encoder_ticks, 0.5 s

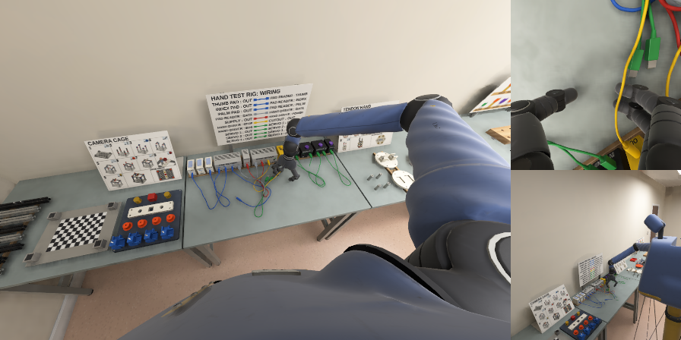R joints 76 47 -108 98 -64 -13 98, 699 -325 15, 0 0 -100, 75 66 0, 60, tips 0 -42 168, 15 40 169, -15 41 169. Torso joints 869. Base. Head -12 52. Camera 131 -23 878, 60 -12 -79, -21 -98 0
2917,2586,825,3158,1321,1902,3158,60,0,-42,168,15,40,169,-15,41,169,869,0,0,2048,1912,2639

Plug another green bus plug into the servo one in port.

2915,2598,823,3177,1323,1895,3144,60,0,-43,169,15,41,169,-15,41,169,869,0,0,2048,1912,2639
